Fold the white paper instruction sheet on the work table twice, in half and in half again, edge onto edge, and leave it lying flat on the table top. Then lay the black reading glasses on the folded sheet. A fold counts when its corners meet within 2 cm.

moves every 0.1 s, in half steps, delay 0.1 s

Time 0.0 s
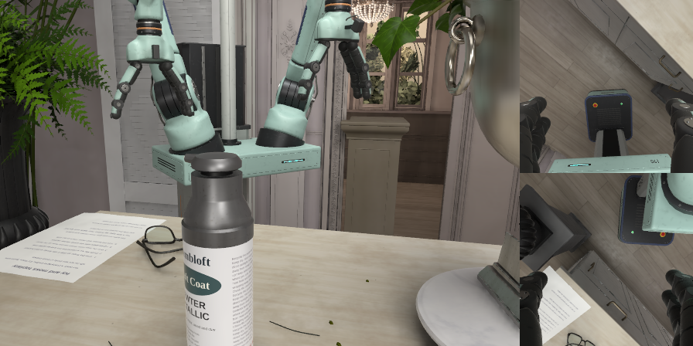C512 R436517515500600500587500550152t500408677i515590678m485590678e411415594 L546505503500600500414500450152t500592677i515409678m485409678e556422591

hold
Rt500504500i500497500m500497500 L486504488498512500500t500496500i500504500m500504500
Rt500507500i500493500m500493500 L465512466492532499500t500493500i500508500m500508500
Rt500510500i500490500m500490500 L451516452488544498500t500490500i500510500m500510500
Rt500510500i500490500m500490500 L445516449488548496500t500490500i500510500m500510500
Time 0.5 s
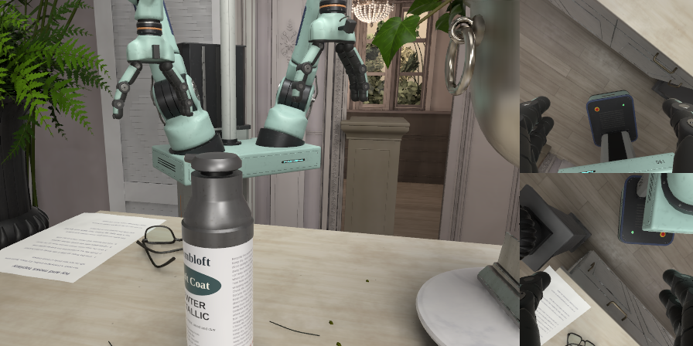C512 R436517515500600500587500550145t500416677i515583679m485583679e411415594 L540507497500600495405499467144t500585677i515418678m485418678e554423587

Rt500509499i500490499m500490499 L447518451488548496500t500491500i500510500m500510500
Rt500507499i500490499m500490499 L447518451488548496500t500493500i500510500m500510500
Rt500506500i500490500m500490500 L447516449488548496500t500494500i500510500m500510500
Rt500506500i500490500m500490500 L447518449487548494500t500494500i500511500m500511500
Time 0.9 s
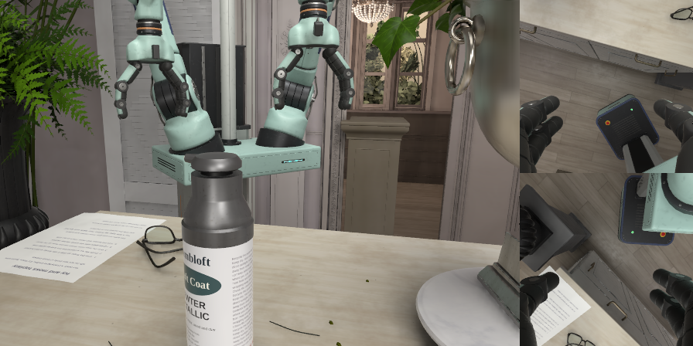C512 R436517515500600500587500550121t500426676i515570678m485570678e411415594 L529511486501599488400501503121t500574677i515430678m485430678e550427580

Rt500507500i500489500m500489500 L447518449487548494500t500493500i500511500m500511500
Rt500508500i500488500m500488500 L447516451487548492500t500493500i500511500m500511500
Rt500508500i500489500m500489500 L449516451487546492500t500492500i500511500m500511500
Rt500508500i500489500m500489500 L447518451487546492500t500492500i500511500m500511500
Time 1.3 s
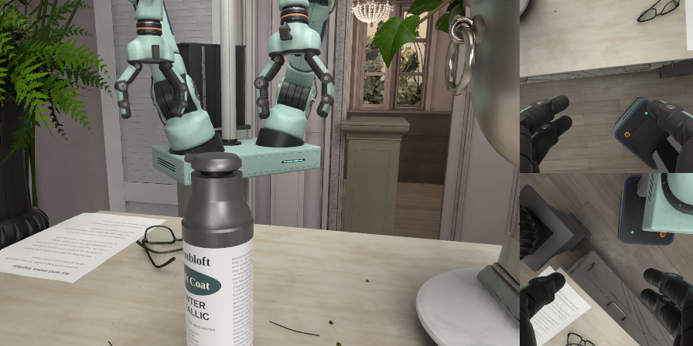C512 R436517515500600500587500550096t500436677i515554678m485554678e411415594 L516515474501598478409510541096t500564677i515445678m485445678e546431573

Rt500508500i500489500m500489500 L449522451487546490500t500491500i500511500m500511500
Rt500509500i500488500m500488500 L449526453488546488500t500491500i500512500m500512500
Rt500509500i500488500m500488500 L448530457488546488500t500491500i500512500m500512500
Rt500509500i500488500m500488500 L448532459488546486500t500491500i500512500m500512500
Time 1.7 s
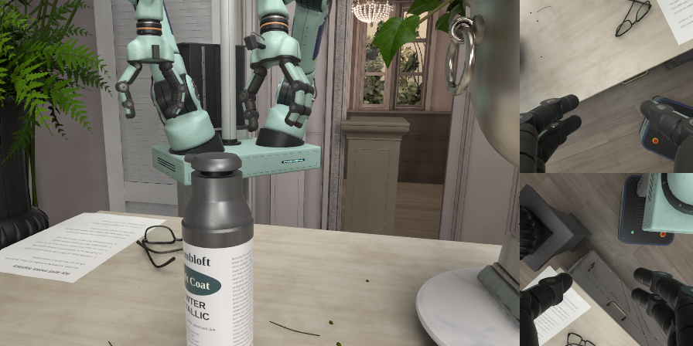C512 R435517515500600500587500550071t500447677i515540678m485540678e411415594 L505521464500596470430521568071t500553677i515459678m485459678e540437565

Rt500510500i500488500m500488500 L449536464488546486500t500491500i500512500m500512500
Rt500510500i500495500m500495500 L449540464486546484500t500490500i500512500m500512500
Rt500511500i500495500m500495500 L449540464486546484500t500489500i500512500m500512500
Rt500511500 L447540463486544484500t500489500i500506500m500506500e478532470
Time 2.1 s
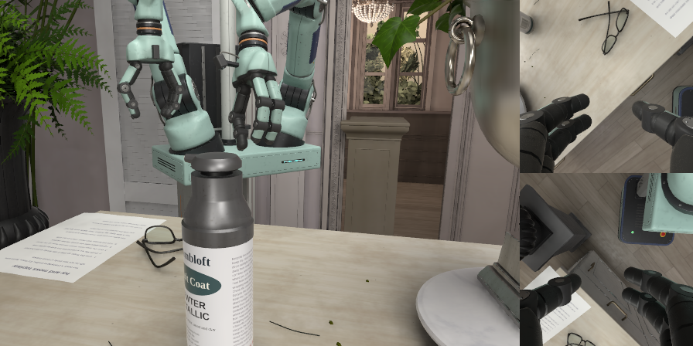C512 R436517515500600500587500550052t500458677i515533678m485533678e411415594 L495528457501593463456533583048t500543677i515472678m485472678e534443559

Rt500501500i500499500m500499500 L449540464489542482500t500489500i500505500m500505500
Rt500507498i500493498m500493498 L451542464489542482500t500489500
Rt500502500i500499500m500499500 L449540464488538484500t500494500
Rt500505500i500501500m500501500 L447540463490534484500t500494500
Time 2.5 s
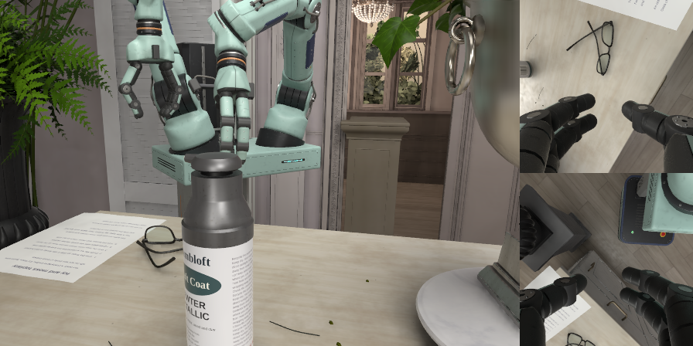C512 R436517515500600500587500550040t500465676i515528677m485528677e411415594 L484537449500590456487543589031t500530677i515477678m485477678e528451553

Rt500502500i500500501m500500501 L449540464492524489500t500497499i500502499m500502499
Rt500510497i500493498m500493498 L449540462495512495500t500494498i500504499m500504499
Rt500501500i500501500m500501500 L462530472t500497500i500499500m500499500
Rt500499501 L484514487498502500500i500498500m500498500
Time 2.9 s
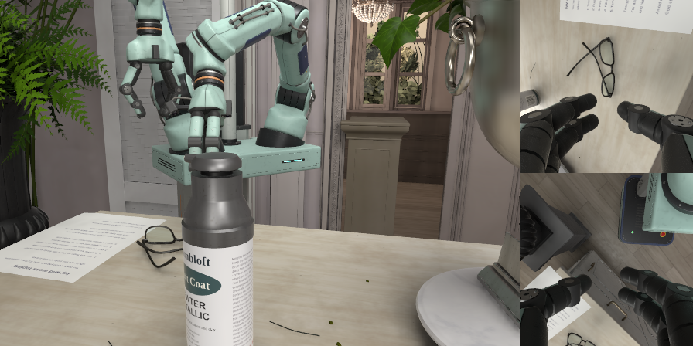C512 R435517515500600500587500550032t500471675i515526677m485526677e411415594 L474545441500589454500546589023t500525676i515479678m485479678e519462547

L498500498
Li500499500m500499500
hold
L500510488504500501500
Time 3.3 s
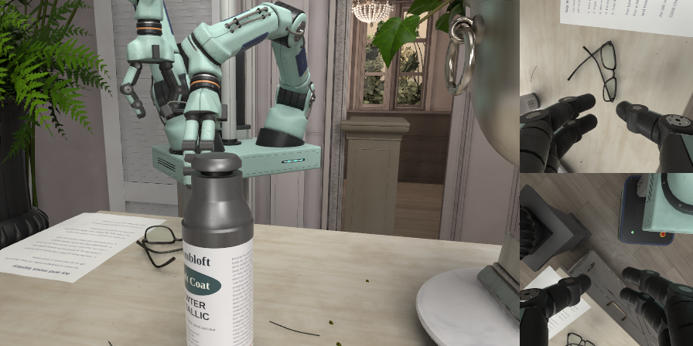C512 R436517515500600500587500550040t500468676i515530678m485530678e411415594 L474545441500588453501547588026t500525677i515476678m485476678e519462547

L501522470508500501500
L502530460510500500500
L502530462508502499500
L499526467506502499500
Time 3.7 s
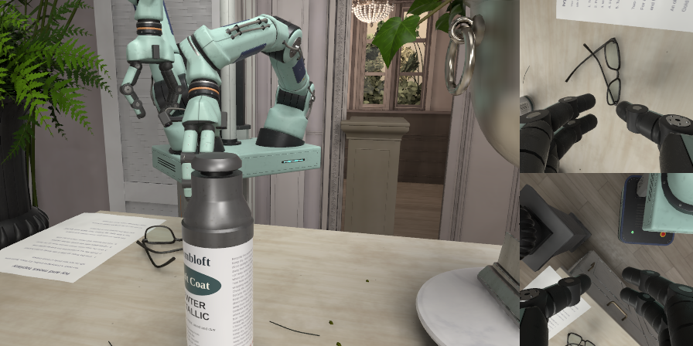C512 R435517515500600500587500550040t500468676i515530678m485530678e411415594 L474550434499591459502541591026t500525677i515476678m485476678e514476542

L501530478504502501500
L500538490
L500538498500500500500
L500534502
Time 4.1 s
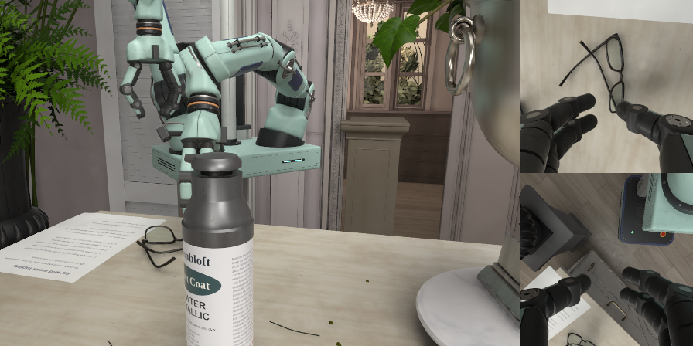C512 R436517515500600500587500550040t500468676i515530678m485530678e411415594 L474558431499592461502539592026t500525677i515476678m485476678e511486539

L501530504
L501528504
L499520504
hold
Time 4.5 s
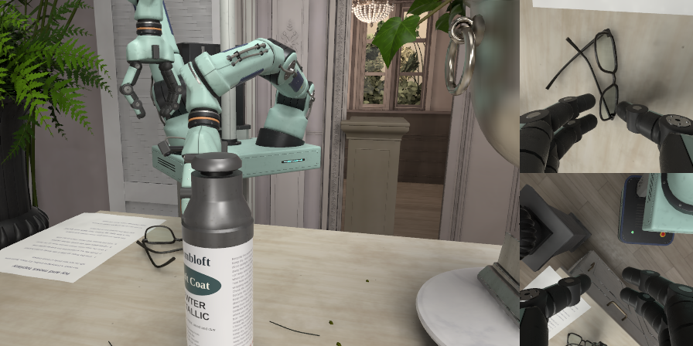C512 R436517515500600500587500550040t500468676i515530678m485530678e411415594 L474564432499592461502539592026t500525677i515476678m485476678e512487539

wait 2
Lt500499499
Lt500495499i500503500m500503500
Lt500494500i500505500m500505500
hold
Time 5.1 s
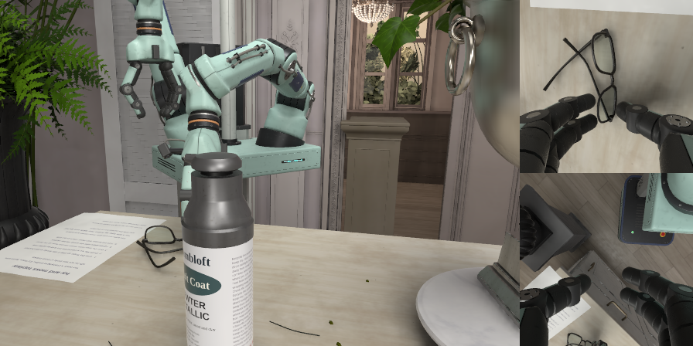C512 R435517515500600500587500550040t500468676i515530678m485530678e411415594 L474564432499592461502539592019t500521676i515479678m485479678e512487539

Lt500496500i500505500m500505500
Lt500495500i500505500m500505500
Lt500495500i500505500m500505500
Lt500495500i500505500m500505500
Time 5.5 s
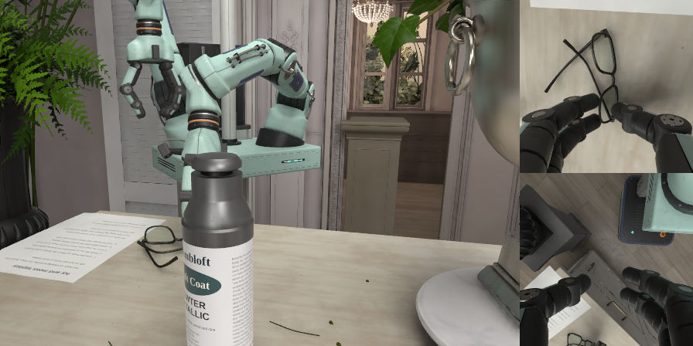C512 R436517515500600500587500550040t500468676i515530678m485530678e411415594 L474564432499592461502539592008t500515677i515485678m485484678e512487539

Lt500495500i500505500m500505500
Lt500501500i500505500m500499500
Lt500498499i500501499m500502499
Lt500495497i500502498m500504498
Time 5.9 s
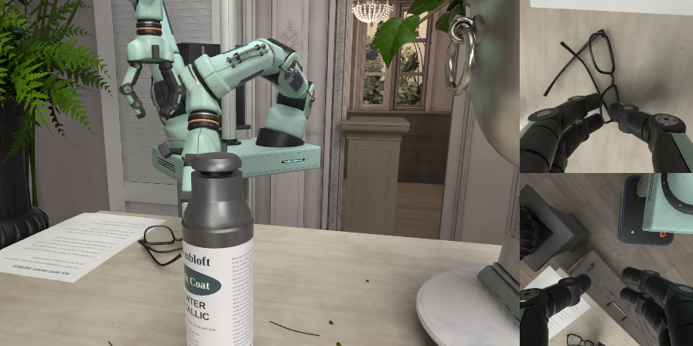C512 R436517515500600500587500550040t500468676i515530678m485530678e411415594 L474564432499592461502539592005t500514677i515488679m485485679e512486539

Lt500493497m500506498
Li500502499
Lt500496499i500503499m500503499
hold
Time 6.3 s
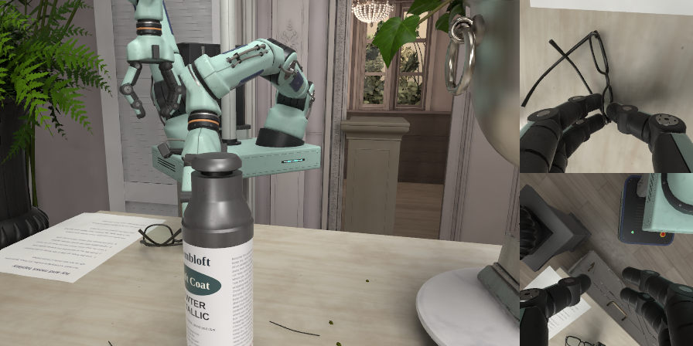C512 R436517515500600500587500550040t500468676i515530678m485530678e411415594 L474564432499592461502539592000t500511676i515488677m485488677e512487539

hold
L502496500m500503499
L508476501
L520454503500498500500
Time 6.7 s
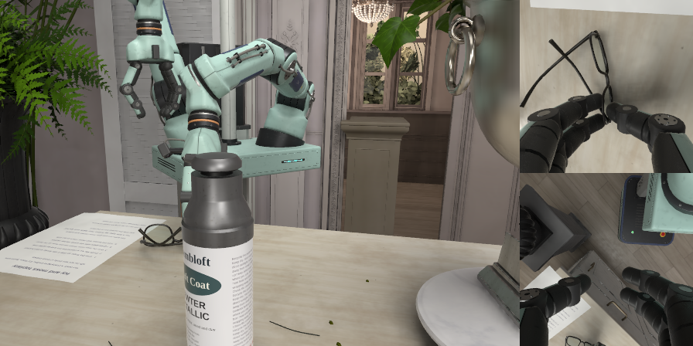C512 R435517515500600500587500550040t500468676i515530678m485530678e411415594 L474563432499592461502539592000t500511676i515488677m485488677e513485539

L540448506500492500500
L560462507500486500500
L582476505500480500500
L601484504500476500500e558460507
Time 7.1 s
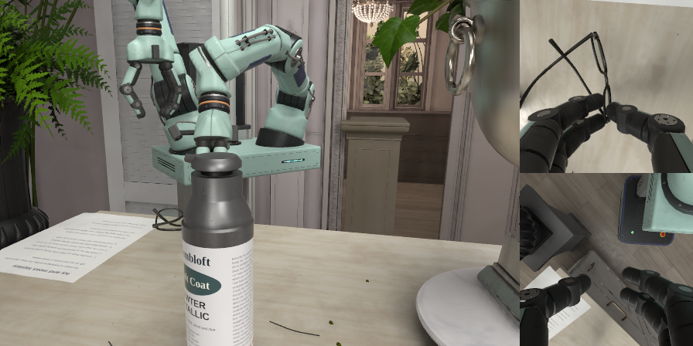C512 R435517515500600500587500550040t500468676i515530678m485530678e411415594 L487553433503592460494540592000t500511676i515489677m485488677e520475541

L609488505500472500500e558466507
L611490503500472500500e553470508
L609490503500472500500e547474507
L609492503500472498500
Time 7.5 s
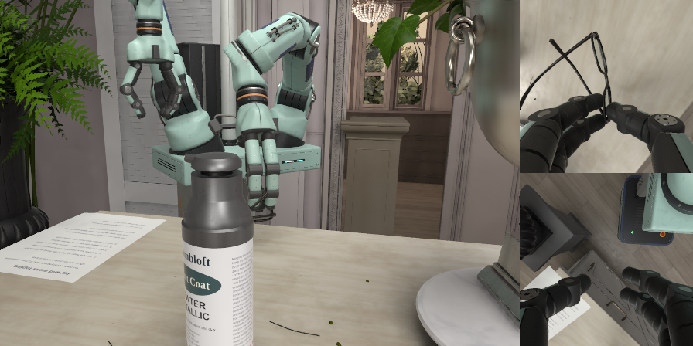C512 R436517515500600500586500550040t500468676i515530678m485530678e411415594 L507551434509592461478540589000t500511676i515489677m485488677e532468543

L609496503500472498500
L609498501500472500500
L609504499500472500500
L610508497500472500500
